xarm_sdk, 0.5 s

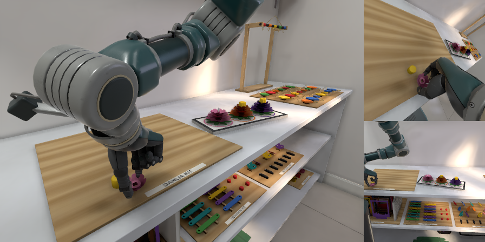R 344 -28 34, 0 0 -100, 47 -88 0, 22, tips 15 21 125, 15 72 125, 6 43 70, -10 41 63, -22 40 57. Base. Camera 100 158 261, 54 -77 -35, -82 -57 -2
arm.set_servo_cartesian([344.3, -28.4, 34.3, 179.9, 0.0, 28.1])
arm.set_gripper_position(192)
arm.move_thumb(15.0, 20.9, 124.5)
arm.move_index(15.0, 71.7, 125.0)
arm.move_middle(6.4, 43.5, 70.2)
arm.move_ring(-9.5, 40.7, 62.6)
arm.move_little(-21.6, 40.1, 56.7)
base.move(0.0, 0.0, 0.0)

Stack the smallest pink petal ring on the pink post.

arm.set_servo_cartesian([346.3, -64.1, 78.4, 180.4, -0.1, 26.9])
arm.set_gripper_position(158)
arm.move_thumb(15.0, 23.6, 124.2)
arm.move_index(15.2, 69.3, 124.6)
arm.move_middle(6.4, 43.5, 70.1)
arm.move_ring(-9.6, 40.7, 63.1)
arm.move_little(-21.4, 40.1, 56.6)
